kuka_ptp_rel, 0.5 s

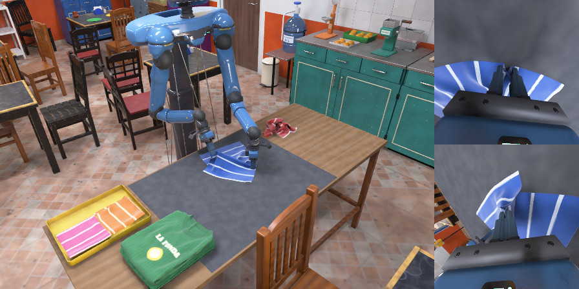R joints -19 -23 128 -12 -76 -67, 393 -155 893, 52 -4 -85, -85 6 -53, 3. L joints -24 30 57 0 -87 -112, 565 0 814, 0 0 -100, 69 -72 0, 18. Torso joints 721. Base. Camera 1600 -1104 1981, -64 52 -56, 65 76 -3

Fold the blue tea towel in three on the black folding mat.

R: PTP_REL {A1 -0.03, A2 0.06, A3 -0.05, A4 -0.02, A5 -0.03, A6 0.02}
R: GRIP(1.7)
L: PTP_REL {A1 0.03, A2 0.00, A3 -0.21, A4 -0.07, A5 0.33, A6 -0.03}
L: GRIP(39.9)
